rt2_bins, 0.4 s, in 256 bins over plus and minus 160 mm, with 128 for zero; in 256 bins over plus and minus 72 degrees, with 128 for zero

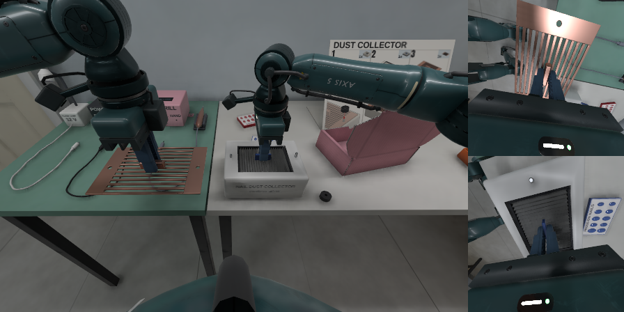R 467 -74 85, -1 0 -100, 100 1 -1, 5. L 360 149 161, 0 0 -100, 100 1 0, 11. Base. Head 0 42. Camera 113 0 399, 74 0 -67, 0 -100 0

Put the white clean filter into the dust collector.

0 128 128 121 128 128 128 255 128 128 128 128 128 128 255 128 128 128 128 128
